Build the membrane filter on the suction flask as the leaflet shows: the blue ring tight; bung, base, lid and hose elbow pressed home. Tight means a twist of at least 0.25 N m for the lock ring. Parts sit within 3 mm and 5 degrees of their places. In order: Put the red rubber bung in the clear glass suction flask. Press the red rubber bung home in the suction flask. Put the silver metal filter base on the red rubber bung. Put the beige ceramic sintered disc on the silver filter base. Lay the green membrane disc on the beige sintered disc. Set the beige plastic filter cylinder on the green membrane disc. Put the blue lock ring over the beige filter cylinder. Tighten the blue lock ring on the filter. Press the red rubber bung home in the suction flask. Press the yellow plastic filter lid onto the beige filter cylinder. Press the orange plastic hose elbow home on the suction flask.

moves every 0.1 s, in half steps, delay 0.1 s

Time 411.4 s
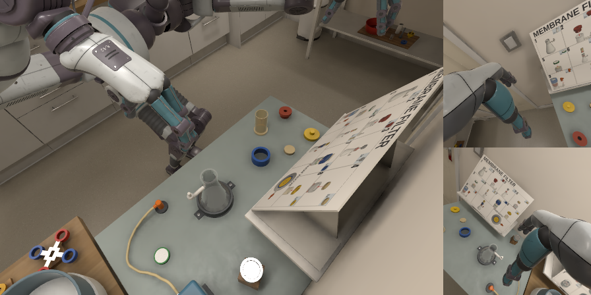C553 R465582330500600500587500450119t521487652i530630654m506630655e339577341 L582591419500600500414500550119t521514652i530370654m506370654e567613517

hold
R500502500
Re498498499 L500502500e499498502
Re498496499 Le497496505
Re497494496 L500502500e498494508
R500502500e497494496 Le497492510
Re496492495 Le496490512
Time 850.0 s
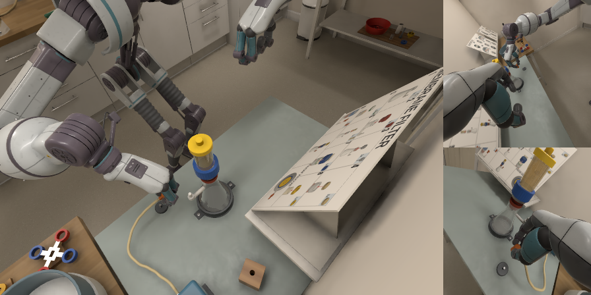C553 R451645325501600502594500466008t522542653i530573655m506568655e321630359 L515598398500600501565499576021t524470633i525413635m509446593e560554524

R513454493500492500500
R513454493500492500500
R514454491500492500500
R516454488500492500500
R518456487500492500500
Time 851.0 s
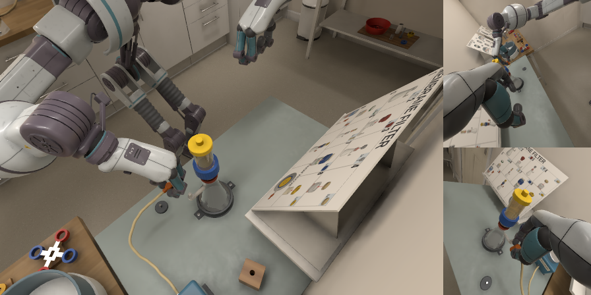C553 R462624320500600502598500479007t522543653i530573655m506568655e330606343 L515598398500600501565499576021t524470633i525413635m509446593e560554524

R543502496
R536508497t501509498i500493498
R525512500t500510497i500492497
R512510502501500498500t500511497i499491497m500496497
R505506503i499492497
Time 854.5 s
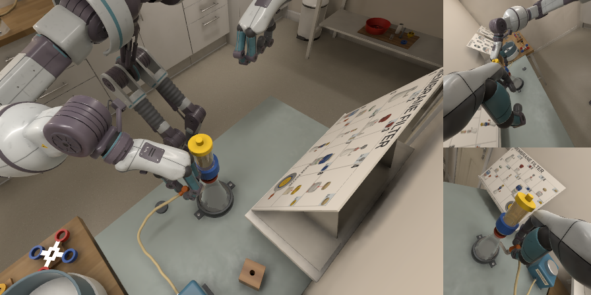C553 R469627319511599493597488480007t522542653i530572654m505567654e330607344 L515598398500600501565500576021t524470633i525413635m509446593e560554524

hold
hold
hold
hold
hold
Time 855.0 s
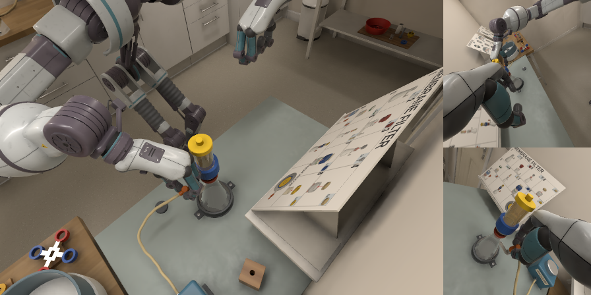C553 R469627319511599493597488480007t523543652i530572654m505567654e330607344 L515598398500600501565500576021t524470633i525413635m509446593e560554524

hold
hold
hold
hold
hold
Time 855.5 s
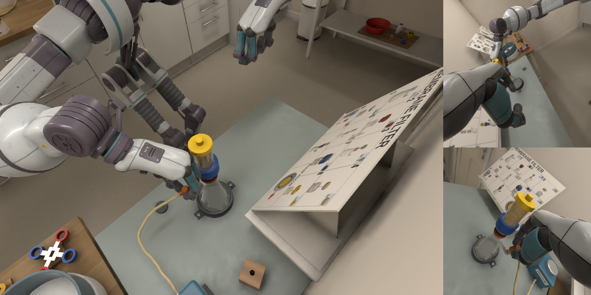C553 R469627319511599493597488480007t523543652i530572654m505567654e330607344 L515598398500600501565500576021t524470633i525413635m509446593e560554524

hold
hold
hold
hold
hold
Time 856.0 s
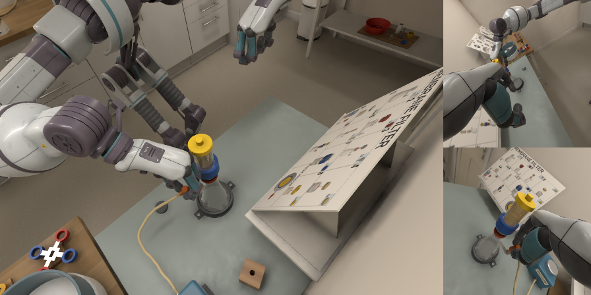C553 R469627319511599493597488480007t523543652i530572654m505567654e330607344 L515598398500600501565500576021t524470633i525413635m509446593e560554524

hold
hold
hold
hold
hold
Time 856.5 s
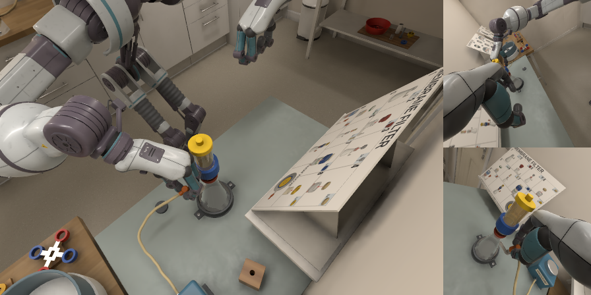C553 R469627319511599493597488480007t523543652i530572654m505567654e330607344 L515598398500600501565500576021t524470633i525413635m509446593e560554524

hold
hold
hold
hold
hold
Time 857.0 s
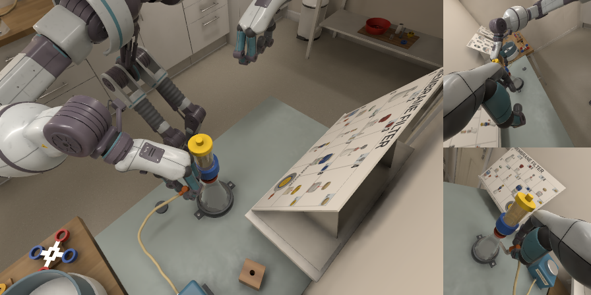C553 R469627319511599493597488480007t523543652i530572654m505567654e330607344 L515598398500600501565500576021t524470633i525413635m509446593e560554524

hold
hold
hold
hold
hold
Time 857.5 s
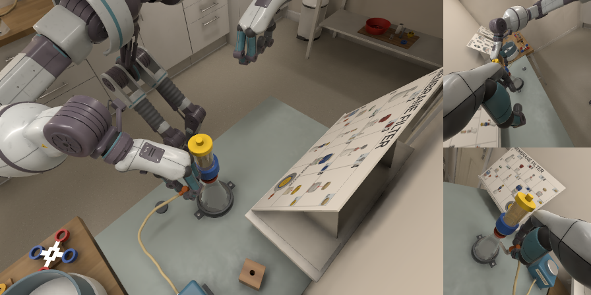C553 R469627319511599493597488480007t523543652i530572654m505567654e330607344 L515598398500600501565500576021t524470633i525413635m509446593e560554524

hold
hold
hold
hold
hold
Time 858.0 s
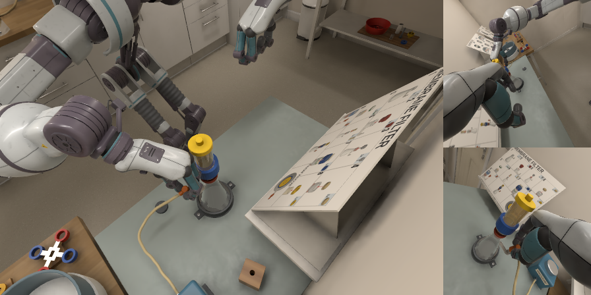C553 R469627319511599493597488480007t523543652i530572654m505567654e330607344 L515598398500600501565500576021t524470633i525413635m509446593e560554524

hold
hold
R500502500
R501504498
hold
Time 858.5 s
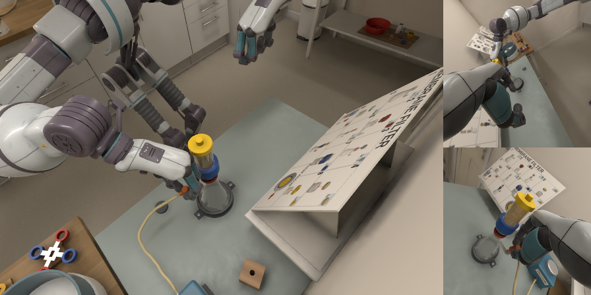C553 R469627319511599493597488480007t523543652i530572654m505567654e330608344 L515598398500600501565500576021t524470633i525413635m509446593e560554524

R502504501
R502504501
R500506500
hold
R500504500
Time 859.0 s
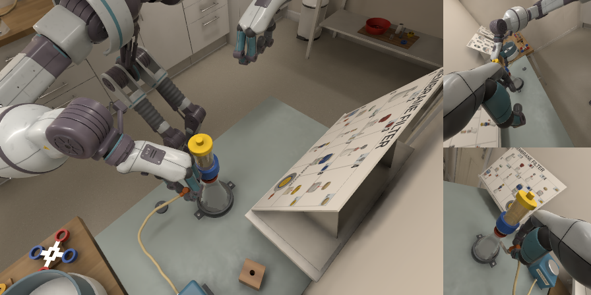C553 R469629319511599493597488480007t523543652i530572654m505567654e330608344 L515598398500600501565500576021t524470633i525413635m509446593e560554524

R500504500
hold
hold
hold
hold
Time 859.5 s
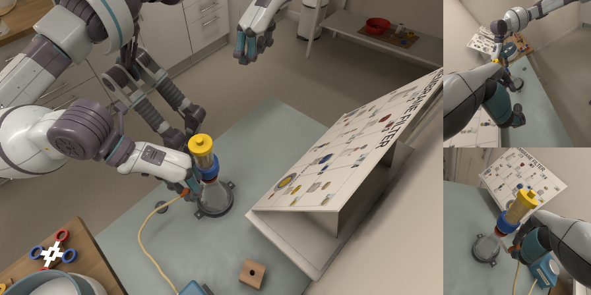C553 R469629319511599493597488480007t523543652i530572654m505567654e329608344 L515598398500600501565500576021t524470633i525413635m509446593e560554524

hold
hold
hold
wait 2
R502500501
hold
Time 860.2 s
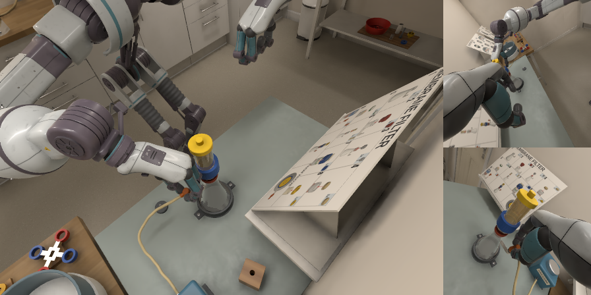C553 R469629319511599493597488480007t523543652i530572654m505567654e329608344 L515598398500600501565500576021t524470633i525413635m509446593e560554524

R503500504
R503500504
R503500504
R503500504
R503500504
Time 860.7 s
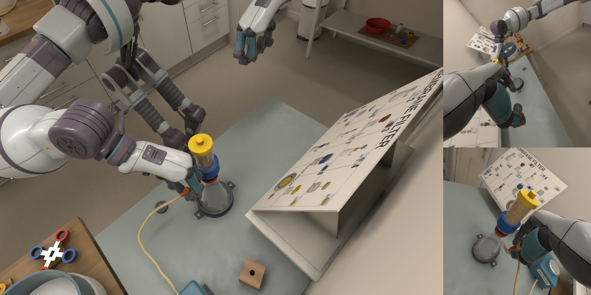C553 R469629319511599492597488480007t523543652i530572654m505567654e330608344 L515598398500600501565499576021t524470633i525413635m509446593e560554524

hold
R500500500
hold
hold
hold
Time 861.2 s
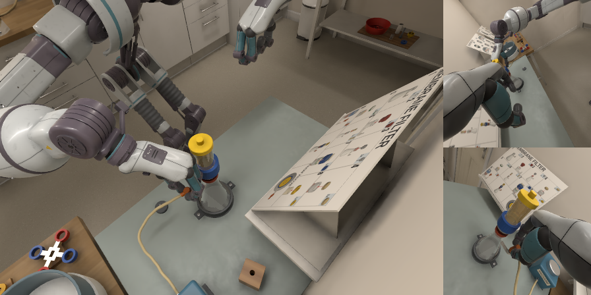C553 R470629320511599492597488480007t523543652i530572654m505567654e330608344 L515598398500600501565500576021t524470633i525413635m509446593e560554524

hold
hold
hold
hold
hold
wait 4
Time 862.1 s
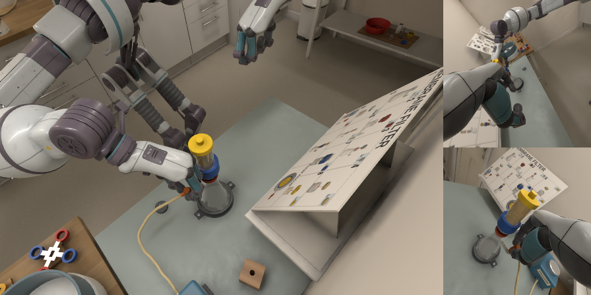C553 R470629320511599493597488480007t523543652i530572654m505567654e330608344 L515598398500600501565500576021t524470633i525413635m509446593e560554524

hold
hold
hold
hold
hold
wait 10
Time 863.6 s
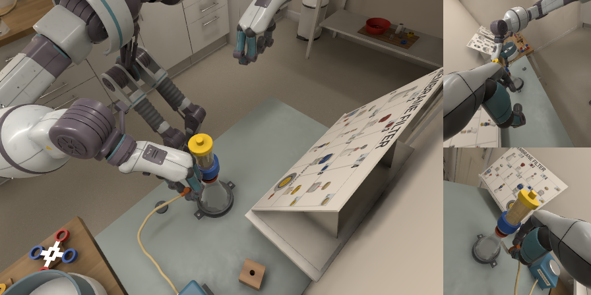C553 R470629320511599493597488480006t523543652i530572654m505567654e330608344 L515598398500600501565500576021t524470633i525413635m509446593e560554524

hold
hold
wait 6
R500502500
hold
R502504501
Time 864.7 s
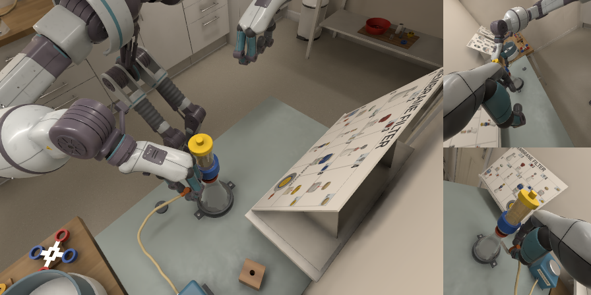C553 R470630320511599493597488480006t523543652i530572654m505567654e330608344 L515598398500600501565500576021t524470633i525413635m509446593e560554524

R502504501
R503504499
R500504500
R500504500
hold
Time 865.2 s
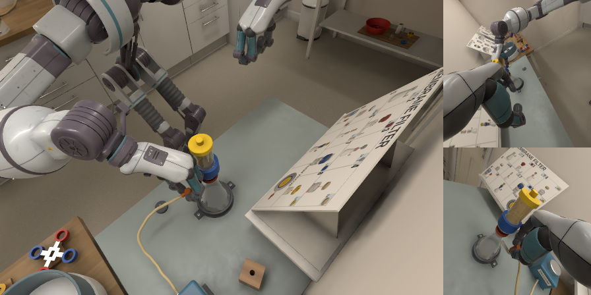C553 R470631320511599493597488480006t523543652i530572654m505567654e330608344 L515598398500600501565500576021t524470633i525413635m509446593e560554524

R500506500
R500506500
R502506501
R502506501
R500506500
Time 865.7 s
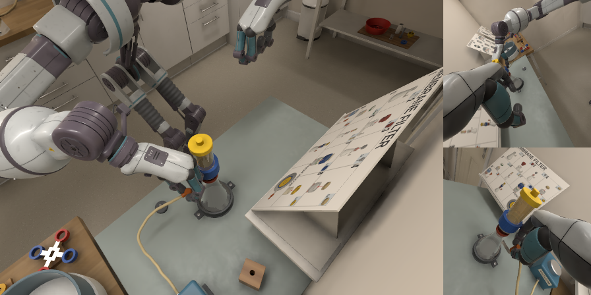C553 R470631320511599492597488480006t523543652i530572654m505567654e329608344 L515598398500600500565500576021t524470633i525413635m509446593e560554524

R499508502
R500500500
hold
hold
hold
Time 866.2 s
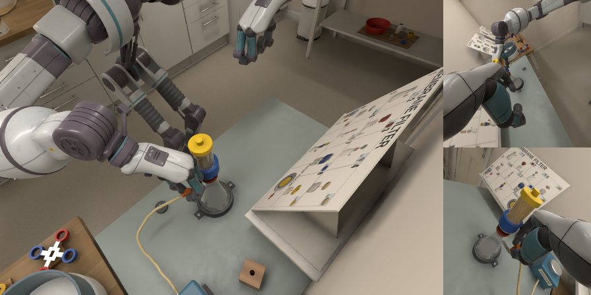C553 R470631320511599493597488480006t523543652i530573654m505567654e329608344 L515598398500600501565500576021t524470633i525413635m509446593e560554524

hold
hold
hold
R500498500
hold
R500496500
R499496502
R499494502
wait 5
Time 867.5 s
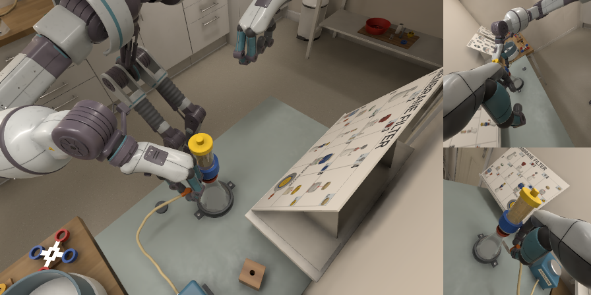C553 R470631320510599492597488480006t523543652i530573654m505567654e329608344 L515598398500600501565500576021t524470633i525413635m509446593e560554524

hold
hold
R502498501
R502500501
hold
R500500500
R500500500
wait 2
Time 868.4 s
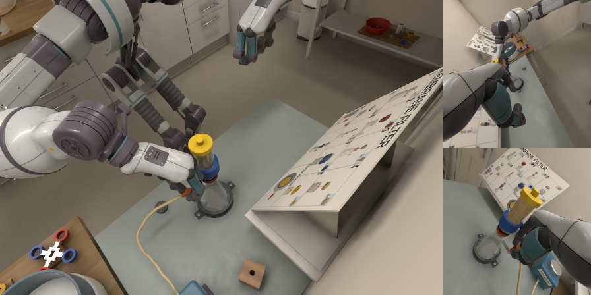C553 R470631320511599493597488480006t523543652i530573654m505567654e330608344 L515598398500600501565500576021t524470633i525413635m509446593e560554524

hold
Rt500506499i500495499m500498499
Rt501500500i500499500m500499500
Rt500499500i500501500m500501500
hold
Rt499500500i500501500m500502500
Rt499499500i500501500
Rt499495500i500505500m500506500
Rt498489500i500509499m501511500
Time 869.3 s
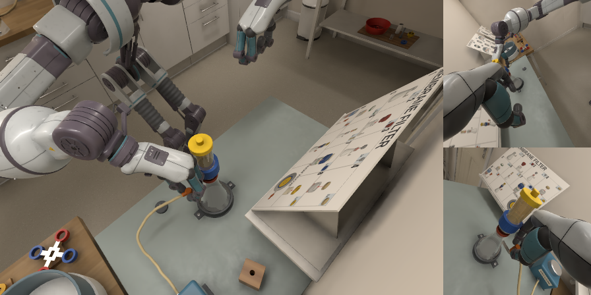C553 R470631320511599493597488480011t523541653i530575655m505570654e330608344 L515598398500600501565500576021t524470633i525413635m509446593e560554524

Rt498486500i500513499m501516500
Rt499492500i500511499m500511500
Rt500499500i500508499m500505500
Ri500504500
Ri500501500
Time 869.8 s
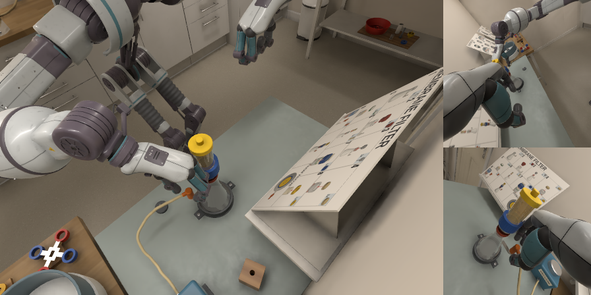C553 R470631320511599493597488480039t521529653i530589653m506586654e330608344 L515598398500600501565500576021t524470633i525413635m509446593e560554524

Ri500499501
Ri500497501
Ri500496501
hold
Ri500497500
hold
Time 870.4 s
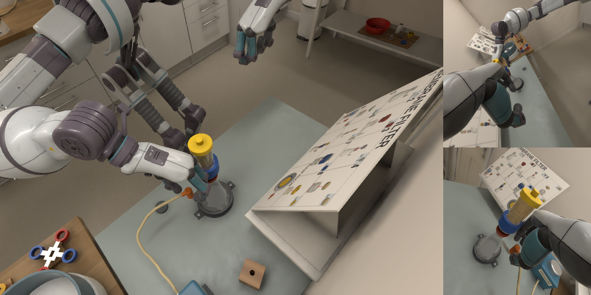C553 R470631320511599493597488480036t522530653i530587655m506586654e330608344 L515598398500600501565500576021t524470633i525413635m509446593e560554524

R498494499i500498500
R498486499
R496478498
R496470498
R496464495
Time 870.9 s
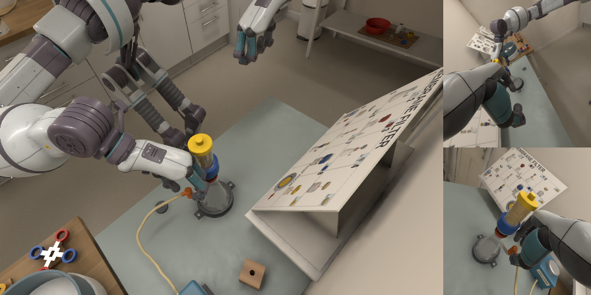C553 R469627320511599493597488480035t522530653i529585655m506586654e330608344 L515598398500600501565500576021t524470633i525413635m509446593e560554524

R495458493
R489458492
R480460491
R468470487504504500500
R462476486510510499500
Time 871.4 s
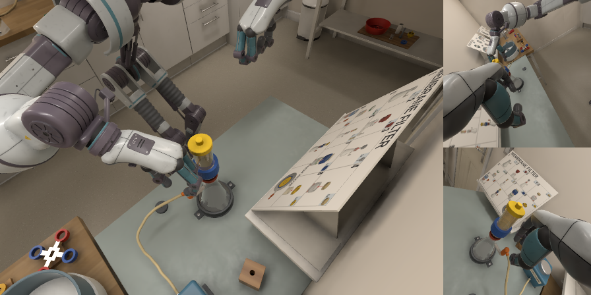C553 R466618318511599493597488480035t522530653i529585655m506586654e330607343 L515598398500600501565500576021t524470633i525413635m509446593e560554524

R458484484513514498500
R457488486514516499500
R456492485514516499500
R456492485514518499500
R456496490514518499500
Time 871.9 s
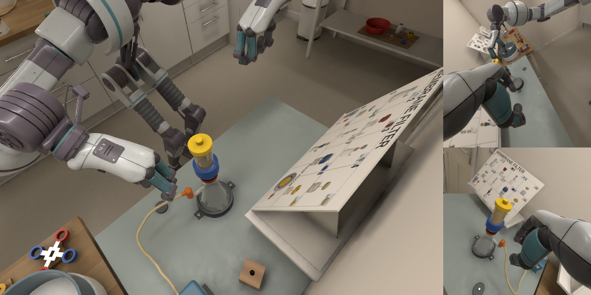C553 R456614315513599502594489467035t522530653i529585655m506586654e328616347 L515598398500600500565500576021t524470633i525413635m509446593e560554524

R454498496516518500500
R453502502516516500500
R454506505515516497500
R457506508515518497500
R457506513514518499500e483530527
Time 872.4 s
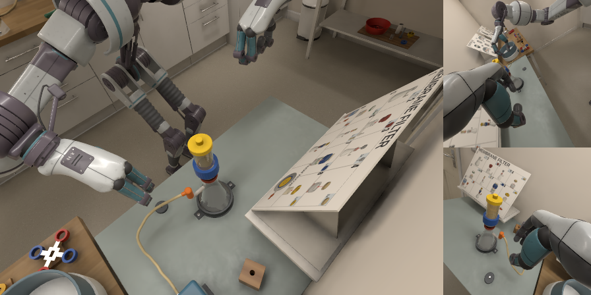C553 R444615315517598514587492452035t522530653i529585655m506586654e326626353 L515598398500600500565500576021t524470633i525413635m509446593e560554524

R457506516514516499500
R457508516514516499500
R461506513514514499500
R466506509513512500500
R474506506511510501500
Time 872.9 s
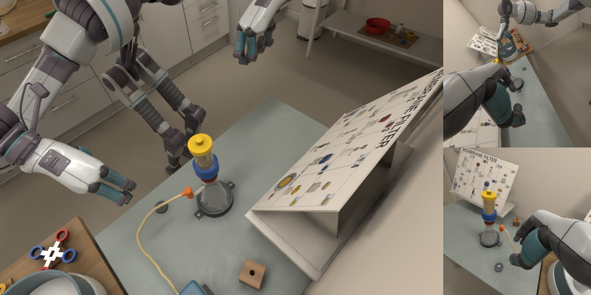C553 R434616319521595523579497439035t522530653i529585655m506586654e322635361 L515598398500600500565500576021t524470633i525413635m509446593e560554524

R484504505507508499500
hold
R497500501
hold
hold
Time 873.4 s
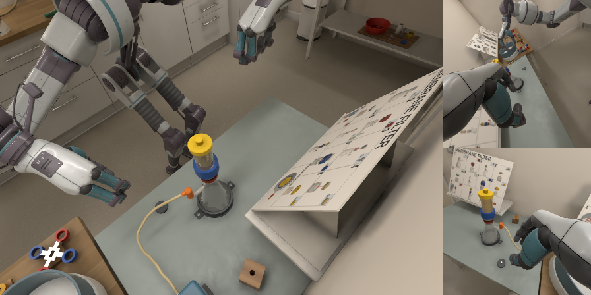C553 R431616320523594526577499436035t522530653i529585655m506586654e321638364 L515598398500600501565500576021t524470633i525413635m509446593e560554524

hold
hold
hold
hold
hold
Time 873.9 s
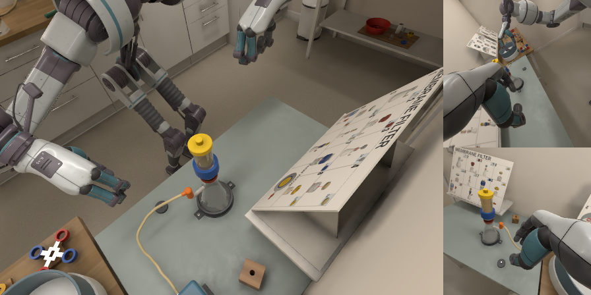C553 R431616320522594526577499436035t522530653i529585655m506586654e321638363 L515598398500600501565500576021t524470633i525413635m509446593e560554524

hold
hold
hold
hold
hold
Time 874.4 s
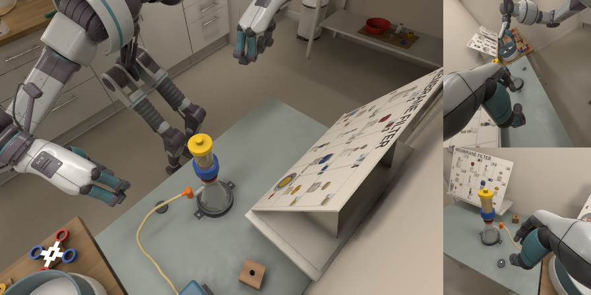C553 R431616320522594526577499436035t522530653i529585655m506586654e321638363 L515598398500600501565500576021t524470633i525413635m509446593e560554524

done
